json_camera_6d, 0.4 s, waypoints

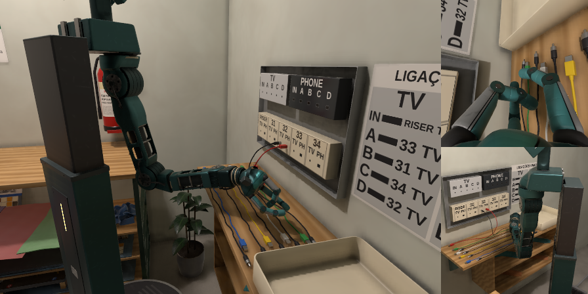R 190 177 765, 74 57 -35, -34 77 53, 27, tips 0 29 107, 15 9 152, -16 9 152. Base. Camera 493, 1 -95 -30
{"arm": {"position": [0.190, 0.177, 0.765], "rotation": [-0.572, 0.277, -0.772, -0.343, 0.774, 0.532], "gripper": 0.027, "thumb": [0.000, 0.029, 0.107], "index": [0.015, 0.009, 0.152], "middle": [-0.016, 0.009, 0.152]}, "base": [0.000, 0.000, 0.000]}

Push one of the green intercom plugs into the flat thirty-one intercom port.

{"arm": {"position": [0.230, 0.223, 0.788], "rotation": [-0.787, 0.183, -0.589, -0.387, 0.596, 0.703], "gripper": 0.027, "thumb": [0.000, 0.029, 0.106], "index": [0.016, 0.009, 0.152], "middle": [-0.016, 0.009, 0.152]}, "base": [0.000, 0.000, 0.000]}
